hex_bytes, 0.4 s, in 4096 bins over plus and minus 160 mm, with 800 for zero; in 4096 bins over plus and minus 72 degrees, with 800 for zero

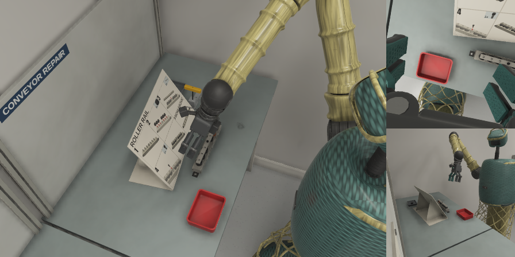R -21 928 682, -32 95 -2, 39 15 91, 112. Base. Camera 2128, -2 78 62, 100 2 0

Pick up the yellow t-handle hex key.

7FF7FD8048008008000028008006C0
